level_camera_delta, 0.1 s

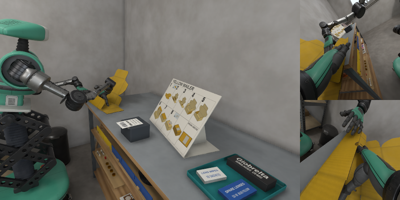R -356 447 1302, 0 100 2, -63 -2 78, 96, tips 15 -37 105, 21 130 107, 4 130 108, -13 131 104, -31 125 83. L -553 448 1376, 20 92 -33, -68 37 63, 29, tips 56 -104 74, 27 -143 97, 4 -153 102, -17 -145 98, -40 -127 77. Base. Camera 1224, 1 29 96, 100 -4 0

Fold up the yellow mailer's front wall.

R501514497496500499500t500506505i500500500m502483507r500500500l500501500 L504504503500499501500t500500500i500500500m500500500l497501502 B500500500
